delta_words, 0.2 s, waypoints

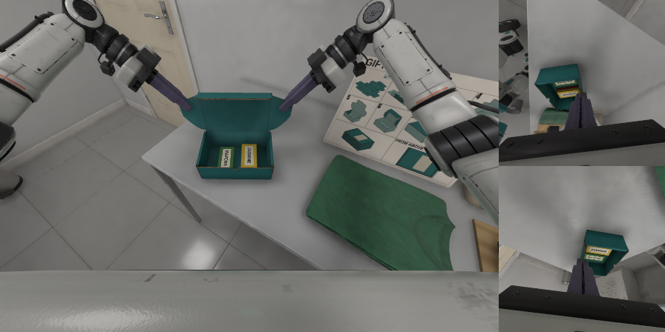R 107 310 451, -61 79 0, 0 0 -100, 2. L -192 310 455, 62 79 -1, 1 0 100, 2. Base. Head 0 54. Camera 492, 0 81 58, 100 0 0

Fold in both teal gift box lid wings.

R left 1 near 8 cw 13 close 2 L right 1 near 9 ccw 13 close 1 B500500500 E499500
